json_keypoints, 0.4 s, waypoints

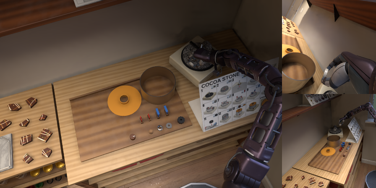R 366 -614 268, 38 -1 -92, 90 -23 37, 13, tips 12 21 104, 13 56 105, 5 37 55, -8 36 48, -18 35 44. Base. Camera 292 44 1156, 24 -41 -88, -92 -39 -7
{"arm": {"points": [320.0, -612.6, 378.7, 350.8, -610.5, 261.6, 380.6, -618.1, 274.0], "thumb": [12.3, 21.1, 104.4], "index": [12.6, 56.3, 105.4], "middle": [5.5, 37.5, 54.7], "ring": [-8.1, 35.8, 48.4], "little": [-18.4, 34.8, 44.3]}, "base": [0.0, 0.0, 0.000]}

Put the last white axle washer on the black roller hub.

{"arm": {"points": [320.5, -612.0, 378.7, 357.2, -611.7, 264.0, 375.1, -616.3, 271.5], "thumb": [14.3, 29.1, 102.4], "index": [13.5, 49.4, 103.3], "middle": [5.5, 37.5, 54.9], "ring": [-8.3, 36.3, 47.8], "little": [-17.8, 34.6, 43.5]}, "base": [-44.8, -103.7, 0.047]}
